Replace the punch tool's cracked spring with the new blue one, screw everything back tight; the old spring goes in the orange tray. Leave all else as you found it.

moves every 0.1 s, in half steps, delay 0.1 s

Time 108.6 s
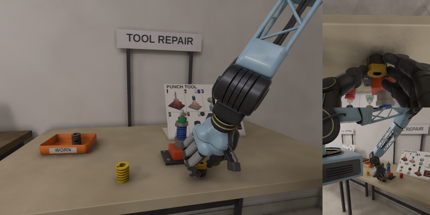C511 R532568370489585551401496485033t500473675i530521677m500529679r470521677e609417351

Rt500509498
Rt500507498
R500498500t500503500i500502501m500492498r500502501
R499486502t500504499
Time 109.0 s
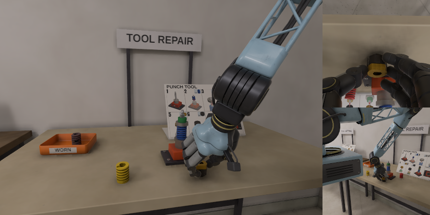C511 R532568370489585551401496485033t500472675i530520677m500529679r470521676e608417351

R499472502t500503499m500493498
R499462502500498500500
R498456506
R491442518500496500500t500505499m500493498
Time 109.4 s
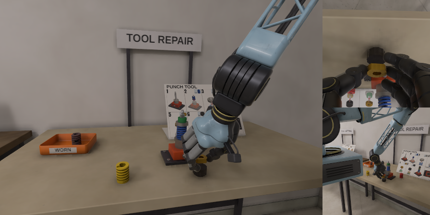C511 R532561371488585551401496484034t500472676i530522677m500528678r470522677e609409349

R486428527498494499500t500506498m500492498
R486414535498494499500t500508498i500499500r500499500
R488404539500494500500m500491498e484396449
R488398539500492500500t500509497i500498499r500498499
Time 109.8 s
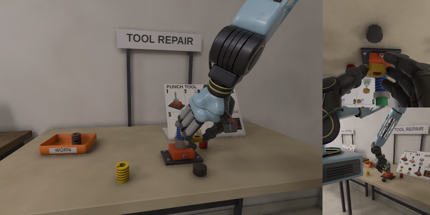C511 R529543378487586550402497479033t500473675i530521677m500529679r470522677e606390340

R487398540500492500500m500489497
R482406549500492500500t500509497i500498499r500498499
R478422561500492500500m500488497
R473456568500492500500
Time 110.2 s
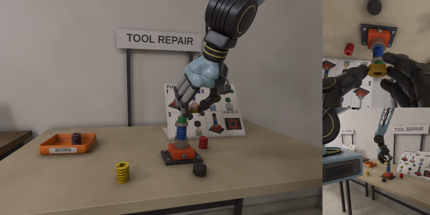C511 R525524388484586549404497473033t500473675i530519676m500529679r470520676e601372328

R473488568500494500500
R482516549500496500500
R493526525
R498518506
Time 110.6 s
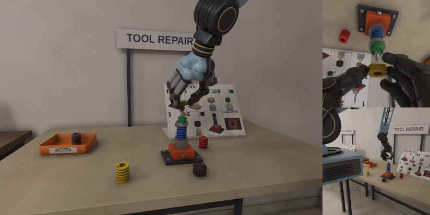C511 R521525399482586548405497470033t500473675i530519676m500529679r470520676e596375331

hold
R500500500
hold
hold
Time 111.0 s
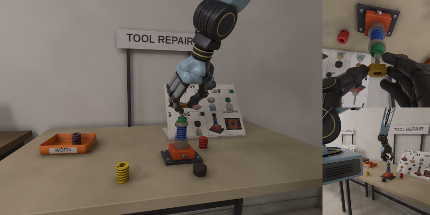C511 R521526399482586549405497470033t500473675i530519676m500529679r470520676e597376332

R500506497
R500512497
R498516499
R500516500
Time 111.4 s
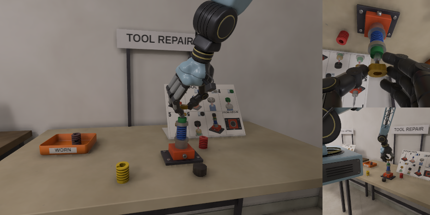C511 R521528399482586549405497470033t500473675i530519676m500529679r470520676e597378333

R498516499
R499516502
R499516502
R500514500
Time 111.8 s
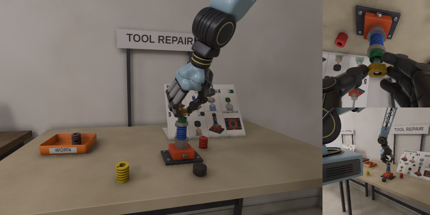C511 R521532399482586549405497470033t500473675i530519676m500529679r470520676e597381335

R500512500
R500512500
R502514501
R502514501t500506499m500490497
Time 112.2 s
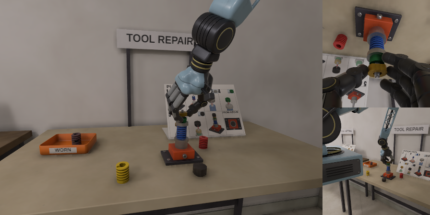C511 R521535399482586549405497470033t500473675i530519676m500529679r470520676e598384337

R500508500t500502500m500497499
R502504501500502500500t500499500m500501500
R500504503i500501500r500501500
Rm500501500r500502500
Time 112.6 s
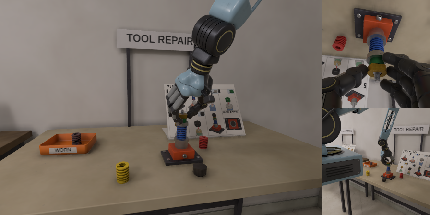C511 R521536399482586548404496471036t500471676i530520676m500530679r470520676e598385338

Rt500499499i500502500m500501500
Rt500497499i500503500m500504500r500504500
Rt500492500i500511501m500506500r500510501
Rt500489501i500517502m500508500r500514502
Rr500513502
